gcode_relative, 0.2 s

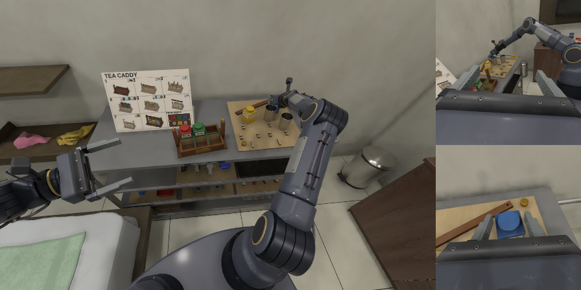R 672 -657 98, 77 -30 -56, -36 -93 1, 61. L 364 95 329, 11 -99 -7, -98 -9 -20, 110. Base. Camera 43 -31 691, 58 -25 -77, -39 -92 0

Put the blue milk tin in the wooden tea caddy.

T1 G91 G1 X-0.3 Y0.0 Z0.3 A0.0 B0.0 C0.0 S26.1
